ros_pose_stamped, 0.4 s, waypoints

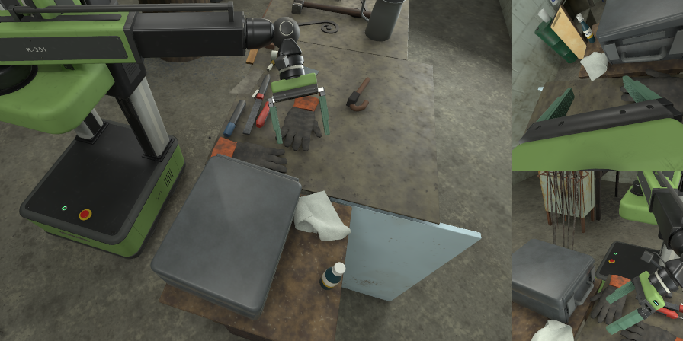R -19 819 116, 68 40 -62, 32 -91 -25, 110. Camera 487 841 702, -52 -15 -84, -28 96 0
pose: {position: {x: -0.0191, y: 0.8194, z: 0.1156}, orientation: {x: -0.894, y: -0.097, z: -0.398, w: 0.182}}
gripper: {position: 0.1100}

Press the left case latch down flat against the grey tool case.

finished: true
